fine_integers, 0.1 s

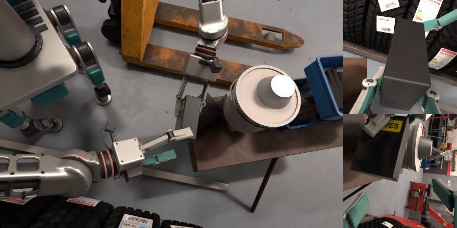R 676 281 695, 25 90 -34, -13 38 91, 115. L 598 374 618, 53 -62 -58, -68 -72 14, 49. Camera 711 184 1247, -21 22 -95, 55 83 7
67603,28107,69533,446,23641,16001,11474,59846,37392,61850,23107,-8131,10981,4945

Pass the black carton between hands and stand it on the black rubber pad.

67591,28106,69543,443,23638,16010,11473,59265,38230,61250,22960,-10596,9391,2925
